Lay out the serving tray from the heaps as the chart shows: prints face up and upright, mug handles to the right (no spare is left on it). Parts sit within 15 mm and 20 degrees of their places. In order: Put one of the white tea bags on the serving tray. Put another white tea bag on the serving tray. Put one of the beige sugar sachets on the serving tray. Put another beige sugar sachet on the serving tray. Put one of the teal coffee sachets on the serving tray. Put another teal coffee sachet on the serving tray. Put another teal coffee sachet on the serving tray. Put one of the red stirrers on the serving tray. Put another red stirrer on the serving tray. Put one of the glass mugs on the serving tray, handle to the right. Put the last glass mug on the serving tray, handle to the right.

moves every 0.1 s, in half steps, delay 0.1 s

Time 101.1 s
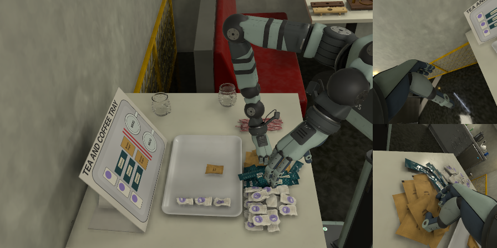C542 R555767487505599511518509402027t513512591i513567592m505536562r492534555e532651524 L544655380500600500591500542080t513510603i518411604m503411605r489410602e631590370

R501496499t500502500r500500498
R501494499i500499500m500500499
Rt501502500
hold
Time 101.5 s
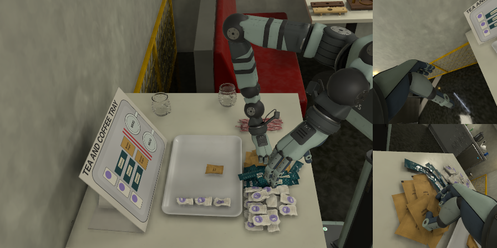C542 R555766487505599511518509402024t513514591i513565592m505537560r492534553e532651524 L544655380500600500591500542080t513510603i518411604m503411605r489410602e631590370

R503498500i500499500
hold
hold
Rt500501500i500499500
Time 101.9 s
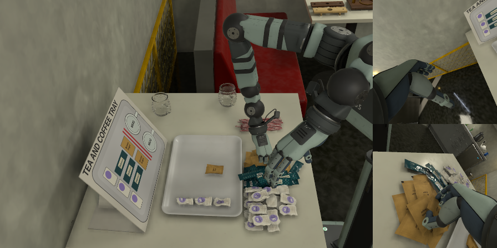C542 R555766487505599511518509402023t514515591i513564592m505537559r492534553e532651524 L544655380500600500591500542080t513510603i518411604m503411605r489410602e631590370

hold
hold
Ri500499500
Rt500501500
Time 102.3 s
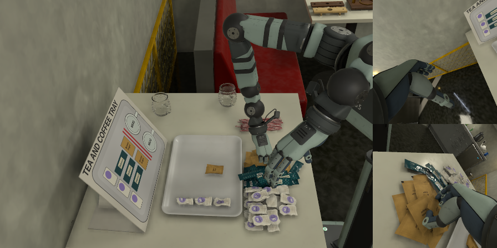C542 R555766487505599511518509402022t513516591i513564592m505537559r492534553e532651524 L544655380500600500591500542080t513510603i518411604m503411605r489410602e631590370

hold
Rt500501500i500498500
Rt500501500
hold
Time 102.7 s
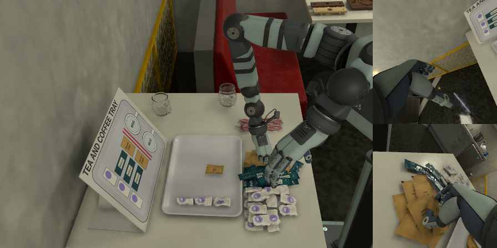C542 R555766487505599511518509402020t513517591i514563592m505537559r492534553e532651524 L544655380500600500591500542080t513510603i518411604m503411605r489410602e631590370

Rt500502499
Ri500499499
hold
hold
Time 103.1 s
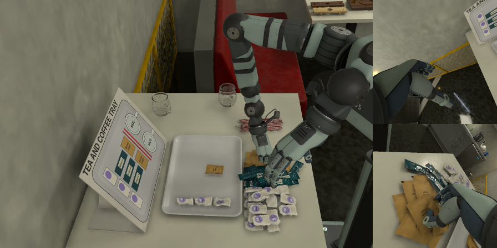C542 R555766487505599511518509402018t513518590i514561591m505537559r492534553e532651524 L544655380500600500591500542080t513510603i518411604m503411605r489410602e631590370

Ri500499500
hold
hold
Rt501501500
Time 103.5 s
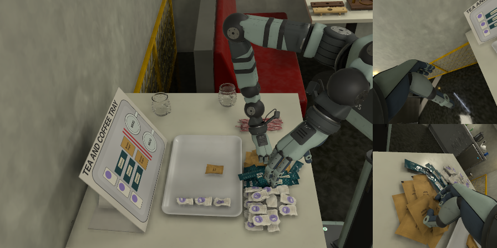C542 R555766487505599511518509402017t513519590i514560591m505537559r492534553e532651524 L544655380500600500591500542080t513510603i518411604m503411605r489410602e631590370

Ri500499500
hold
hold
Rt500501500i500499500
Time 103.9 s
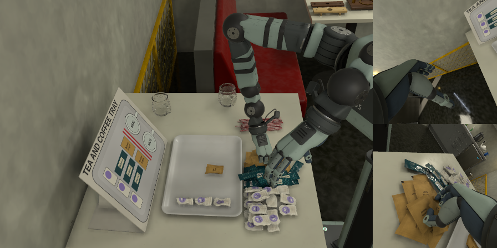C542 R555766487505599511518509402016t514520590i514559591m505537559r492534553e532651524 L544655380500600500591500542080t513510603i518411604m503411605r489410602e631590370

hold
hold
Rt500501500i500499500
hold
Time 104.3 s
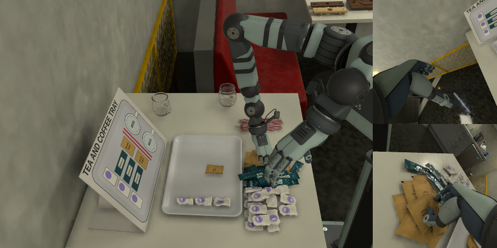C542 R555766487505599511518509402015t514520590i514559591m505537559r492534553e532651524 L544655380500600500591500542080t513510603i518411604m503411605r489410602e631590370

hold
Rt500501500
Ri500499500
hold
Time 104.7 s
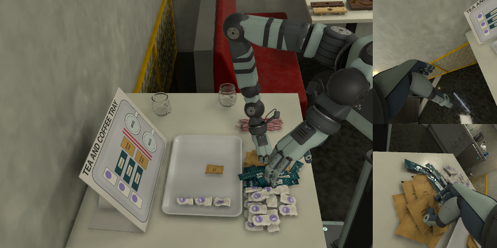C542 R555766487505599511518509402014t514521590i514558591m505537559r492534553e532651524 L544655380500600500591500542080t513510603i518411604m503411605r489410602e631590370

Rt500502501i500498501m500500503r500500503
Rt500504501i500496501
Ri500496501
Rt500503500i500496500
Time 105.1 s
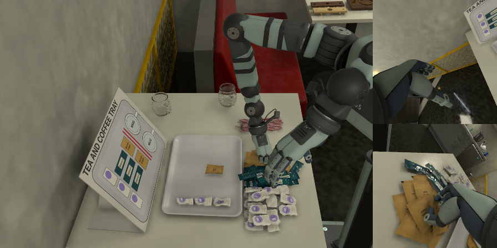C542 R555766487505599511518509402011t514523590i514556592m505537561r492534555e532651524 L544655380500600500591500542080t513510603i518411604m503411605r489410602e631590370

Rt500502500i500497500
Rt500502500
Rt500499499i500498499r500500499
Rt500499499i500498499m500500499r500500498
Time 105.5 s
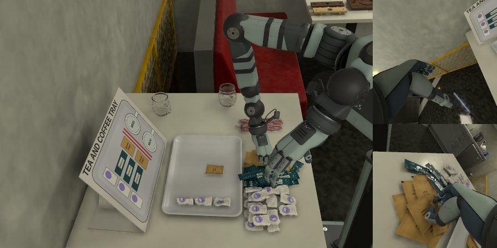C542 R555766487505599511518509402005t514526591i515552592m505537562r492534556e532651524 L544655380500600500591500542080t513510603i518411604m503411605r489410602e631590370

Rt500501500i500500499m500500501r500499500
Rt500501500i500499500m499500500
Ri500499500m500500499r500500499
Ri500498500m500500498
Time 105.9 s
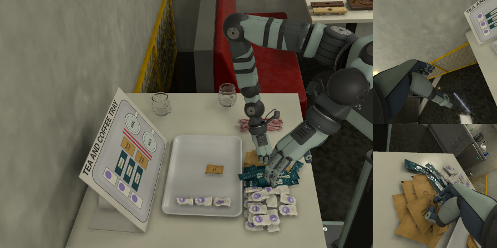C542 R555766487505599511518509402005t515526590i515551591m505537562r492533555e532651524 L544655380500600500591500542080t513510603i518411604m503411605r489410602e631590370

Rt500501500i500501500m500500501r500500501
hold
hold
hold
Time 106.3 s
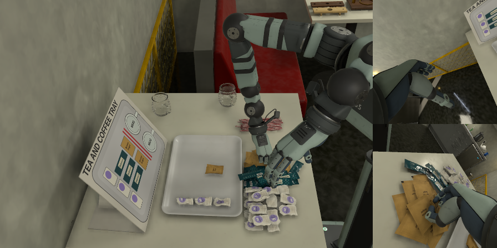C542 R555766487505599511518509402004t515527590i515551591m505537562r492533555e532651524 L544655380500600500591500542080t513510603i518411604m503411605r489410602e631590370

hold
hold
hold
hold
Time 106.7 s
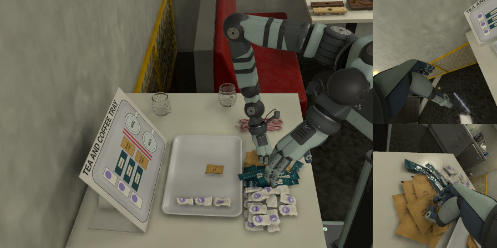C542 R555766487505599511518509402004t515527590i515552591m505537563r492533556e532651524 L544655380500600500591500542080t513510603i518411604m503411605r489410602e631590370

hold
hold
hold
hold
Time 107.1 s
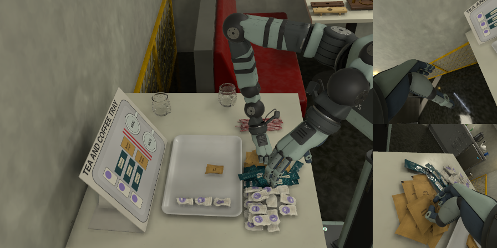C542 R555766487505599511518509402004t515527590i515552591m505537563r492533556e532651524 L544655380500600500591500542080t513510603i518411604m503411605r489410602e631590370

hold
hold
hold
hold
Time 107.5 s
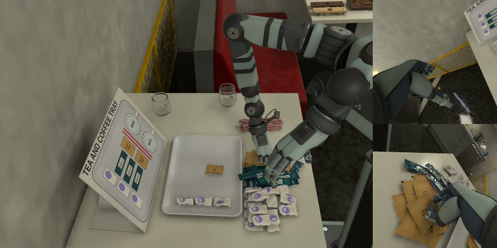C542 R555766487505599511518509402004t515527590i515552591m505537563r492533556e532651524 L544655380500600500591500542080t513510603i518411604m503411605r489410602e631590370

hold
hold
hold
hold
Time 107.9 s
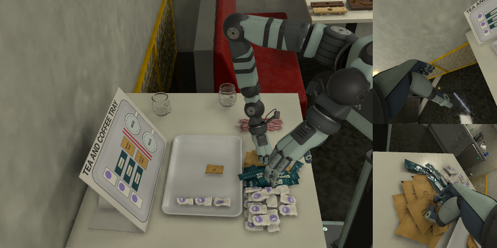C542 R555766487505599511518509402004t515527590i515552591m505537563r492533556e532651524 L544655380500600500591500542080t513510603i518411604m503411605r489410602e631590370

hold
hold
hold
hold
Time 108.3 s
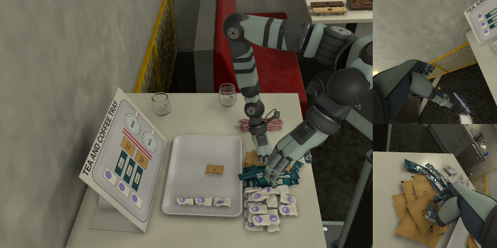C542 R555766487505599511518509402004t515527590i515552591m505537563r492533556e532651524 L544655380500600500591500542080t513510603i518411604m503411605r489410602e631590370

hold
hold
hold
Rt500501500i500499500
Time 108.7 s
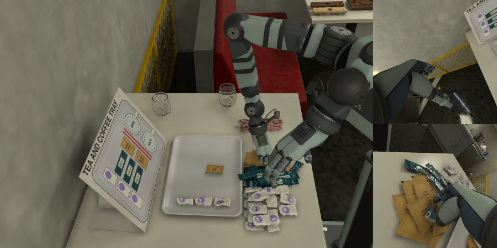C542 R555766487505599511518509402004t515527590i515552591m505537563r492533556e532651524 L544655380500600500591500542080t513510603i518411604m503411605r489410602e631590370

Rt500504500i500496500
hold
Rt500504500i501495500
Rt500503500i501495500
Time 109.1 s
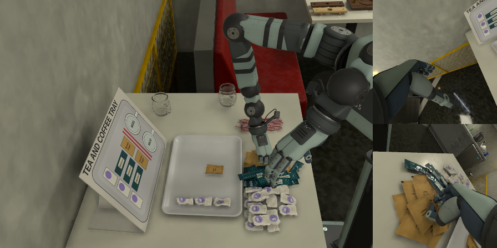C542 R555766487505599511518509402000t515530590i515549592m505537563r492533556e532651524 L544655380500600500591500542080t513510603i518411604m503411605r489410602e631590370

R506494503t500503500i501495500
R508490509t500503500i500495500
R511486512t500504500i500495499
R511482512i501494498
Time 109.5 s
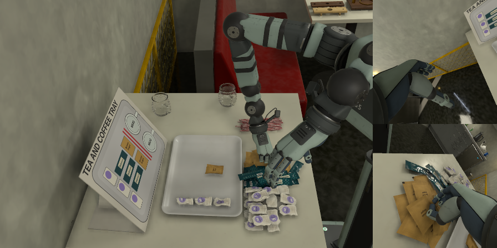C542 R555765488505599511518509402000t515532591i516545593m505537563r492533556e532650525 L544655380500600500591500542080t513510603i518411604m503411605r489410602e631590370

R510476510t501502499i501497498r500500499
R507470507t501505497i501494496m500500498r500500498
R506466506m500500497r500500497
R503464503
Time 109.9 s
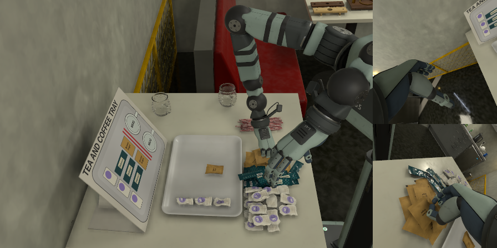C542 R557760491505599510518509402000t514532592i516545593m505537562r492533555e534645527 L544655380500600500591500542080t513510603i518411604m503411605r489410602e631590370

R503472500m500500497r500500497
R503484500m500500497
hold
Rm500500497r500501498
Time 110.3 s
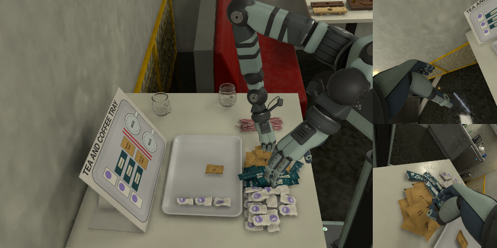C542 R557754491505599510518509402000t514532591i515545593m505537559r492533552e535639527 L544655380500600500591500542080t513510603i518411604m503411605r489410602e631590370

hold
R503498500
Rr500501499
hold
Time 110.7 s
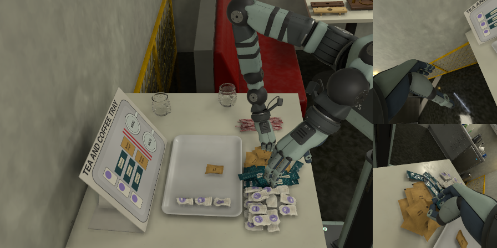C542 R557754491505599511518509402000t513532591i515545593m505537556r492534550e535639527 L544655380500600500591500542080t513510603i518411604m503411605r489410602e631590370

hold
hold
hold
hold
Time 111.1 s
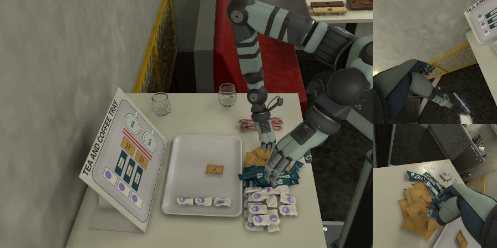C542 R557754491505599511518509402000t513532591i516545593m505537556r492535549e535639527 L544655380500600500591500542080t513510603i518411604m503411605r489410602e631590370

hold
hold
hold
R500484500
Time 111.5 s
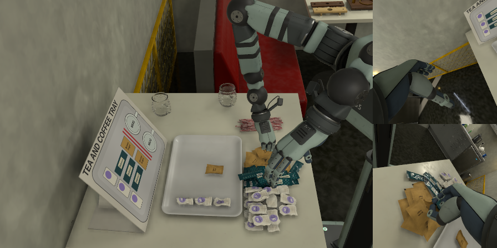C542 R557754491505599511518509402000t513532591i515545593m505537556r492535549e535639527 L544655380500600500591500542080t513510603i518411604m503411605r489410602e631590370

R497468500
R487464495499504501500
R473468492499510501500
R454480489497516503500
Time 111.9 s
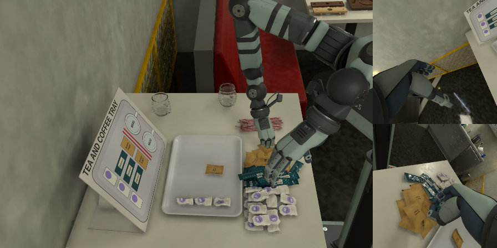C542 R556749491505599510517509402000t513532591i515545593m505537556r492535549e537633527 L544655380500600500591500542080t513510603i518411604m503411605r489410602e631590370

R437494486496520504500e507498513
R428500483494524503500
R425500483494524503500
R428500483496524504500
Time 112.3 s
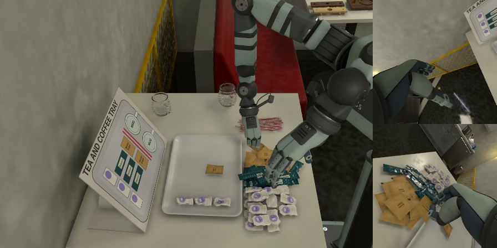C542 R545747488504600507505507400000t513532591i515545593m505537556r492535549e538631529 L544655380500600500591500542080t513510603i518411604m503411605r489410602e631590370

R428498483496524504500
R427498481494524506500
R428500480494524506500
R428500480494524503500
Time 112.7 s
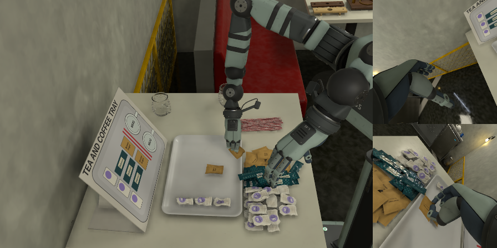C542 R526747484503600502484502401000t513532591i516545593m505537556r492535549e538633529 L544655380500600500591500542080t513510603i518411604m503411605r489410602e631590370

R427498481494524503500
R428500483494524506500
R430500481494524506500
R430500481496524504500
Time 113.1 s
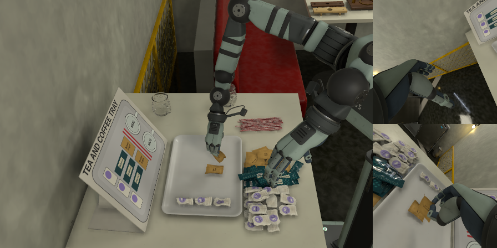C542 R509747480500600497466498406000t513532591i516545593m505537556r492535549e536638528 L544655380500600500591500542080t513510603i518411604m503411605r489410602e631590370

R431500483496524504500
R438500484496522504500
R448500486496520504500
R466506491497512503500
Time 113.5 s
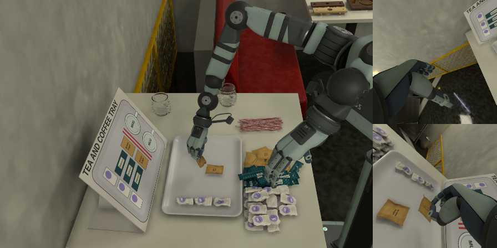C542 R494748477497600494450493413000t512532591i516545593m505537556r492535549e533642525 L544655380500600500591500542080t513510603i518411604m503411605r489410602e631590370

R486510494499506501500
R497510497
R501508499
hold
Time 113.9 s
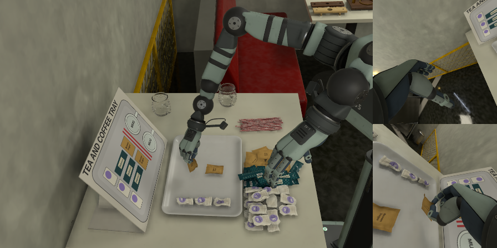C542 R488750475496600493445492417000t512532591i516545593m505537556r492535549e532645523 L544655380500600500591500542080t513510603i518411604m503411605r489410602e631590370

hold
R501498499
hold
hold
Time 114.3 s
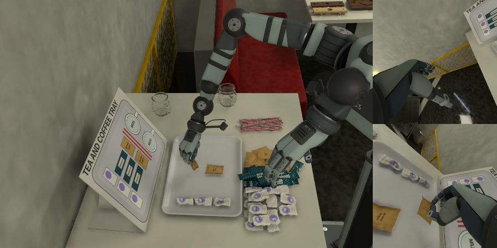C542 R488751475496600493445492417000t512532591i516545593m505537556r492535549e532646522 L544655380500600500591500542080t513510603i518411604m503411605r489410602e631590370

hold
hold
hold
hold
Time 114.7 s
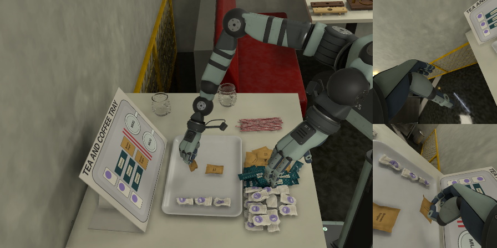C542 R488751475496600493445492417000t512532591i516545593m505537556r492535549e532646522 L544655380500600500591500542080t513510603i518411604m503411605r489410602e631590370

hold
hold
hold
hold
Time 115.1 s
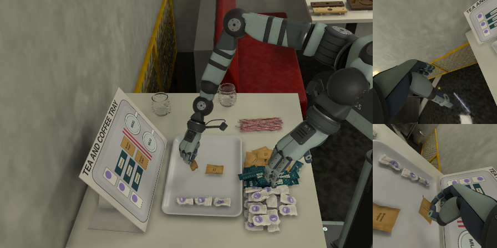C542 R488751475496600493445492417000t512532591i516545593m505537556r492535549e532646522 L544655380500600500591500542080t513510603i518411604m503411605r489410602e631590370

hold
hold
hold
hold
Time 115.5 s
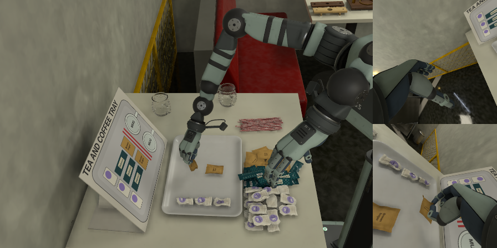C542 R488751475496600493445492417000t512532591i516545592m505537556r492535549e532646522 L544655380500600500591500542080t513510603i518411604m503411605r489410602e631590370

hold
hold
hold
hold
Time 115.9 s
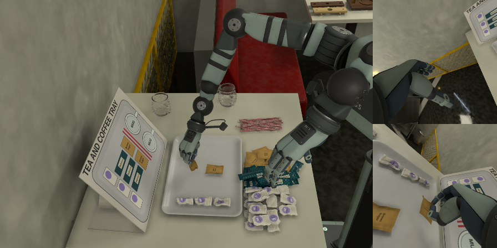C542 R488751475496600493445492417000t512531591i516545592m505537556r492535549e532646522 L544655380500600500591500542080t513510603i518411604m503411605r489410602e631590370

hold
hold
hold
hold
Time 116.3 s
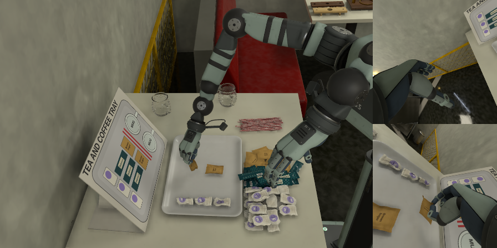C542 R488751475496600493445492417000t512531591i516545592m505537556r492535549e532646522 L544655380500600500591500542080t513510603i518411604m503411605r489410602e631590370

hold
hold
hold
hold
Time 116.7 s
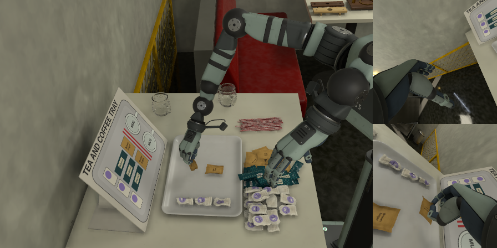C542 R488751475496600493445492417000t512531591i516545592m505537556r492535549e532646522 L544655380500600500591500542080t513510603i518411604m503411605r489410602e631590370

hold
hold
hold
hold
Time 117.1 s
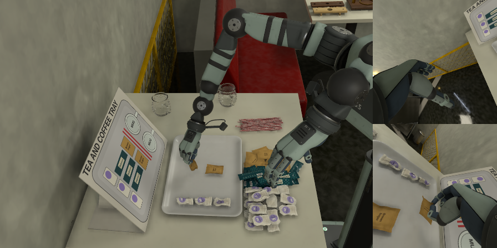C542 R488751475496600493445492417000t512531591i516545592m505537556r492535549e532646522 L544655380500600500591500542080t513510603i518411604m503411605r489410602e631590370

hold
hold
hold
hold
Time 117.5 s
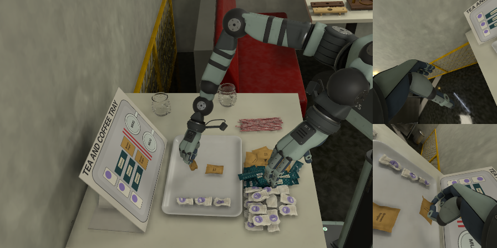C542 R488751475496600493445492417000t512531591i516545592m505537556r492535549e532646522 L544655380500600500591500542080t513510603i518411604m503411605r489410602e631590370

hold
hold
hold
hold
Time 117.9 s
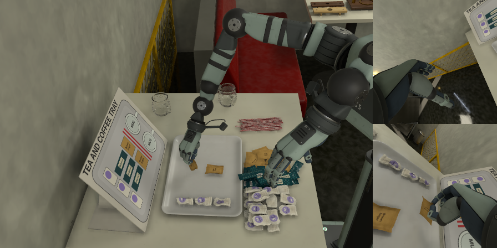C542 R488751475496600493445492417000t512531591i516545592m505537556r492535549e532646522 L544655380500600500591500542080t513510603i518411604m503411605r489410602e631590370

hold
hold
hold
hold
hold
